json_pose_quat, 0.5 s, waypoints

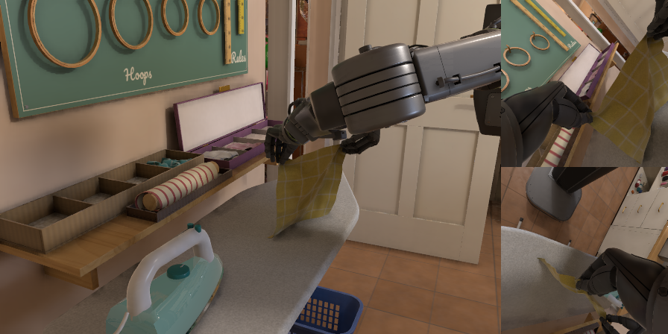R 396 -4 1082, 75 13 -65, -61 50 -61, 0, tips 13 36 105, 14 43 105, 4 43 107, -10 36 101, -23 39 91. L 498 154 1082, 33 -21 -92, -66 65 -38, 0, tips 12 -35 105, 16 -44 106, 5 -41 107, -11 -38 102, -23 -40 92. Base. Camera 79 1016 1366, 48 -82 -30, -86 -50 0
{"right": {"position": [0.396, -0.004, 1.082], "rotation": [0.390, -0.475, 0.773, -0.157], "gripper": 0.000, "thumb": [0.013, 0.036, 0.105], "index": [0.014, 0.043, 0.105], "middle": [0.004, 0.043, 0.107], "ring": [-0.010, 0.036, 0.101], "little": [-0.023, 0.039, 0.091]}, "left": {"position": [0.498, 0.154, 1.082], "rotation": [0.115, -0.387, 0.900, -0.164], "gripper": 0.000, "thumb": [0.012, -0.035, 0.105], "index": [0.016, -0.044, 0.106], "middle": [0.005, -0.041, 0.107], "ring": [-0.011, -0.038, 0.102], "little": [-0.023, -0.040, 0.092]}, "base": [0.000, 0.000, 0.000]}

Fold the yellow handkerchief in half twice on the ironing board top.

{"right": {"position": [0.386, 0.011, 1.102], "rotation": [0.356, -0.340, 0.862, -0.122], "thumb": [0.015, 0.059, 0.094], "index": [0.017, 0.029, 0.100], "middle": [0.004, 0.035, 0.102], "little": [-0.023, 0.040, 0.091]}, "left": {"position": [0.524, 0.138, 1.102], "rotation": [0.069, -0.300, 0.944, -0.122], "thumb": [0.015, -0.058, 0.095], "index": [0.016, -0.030, 0.101], "middle": [0.004, -0.033, 0.102], "ring": [-0.010, -0.038, 0.102]}}
